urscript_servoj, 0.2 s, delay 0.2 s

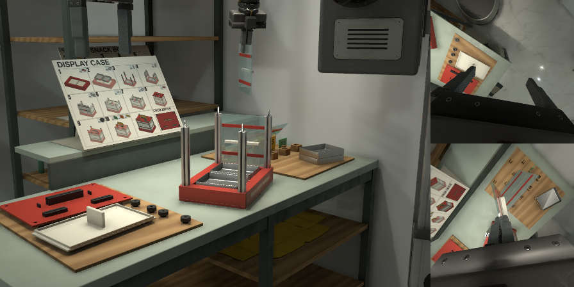R joints 134 50 -135 114 -77 7 21, 490 -448 396, 15 -22 -96, -82 -57 0, 4. L joints -29 133 28 118 -64 28 145, 432 420 427, 0 0 -100, 0 100 0, 110. Torso joints 914. Base. Camera -50 1121 454, 37 -90 -22, -92 -38 0
servoj([2.3436, 0.8678, -2.3493, 1.9925, -1.3481, 0.1188, 0.3647]) # right
rq_move(247) # right
servoj([-0.5018, 2.3142, 0.4818, 2.0603, -1.1139, 0.4821, 2.5388]) # left
rq_move(0) # left
set_torso([0.914])
set_base([0.000, 0.000, 0.0000])

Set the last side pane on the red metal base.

servoj([2.3419, 0.8527, -2.3363, 2.0187, -1.3375, 0.1258, 0.3792]) # right
rq_move(255) # right
servoj([-0.4996, 2.3137, 0.4815, 2.0600, -1.1150, 0.4839, 2.5377]) # left
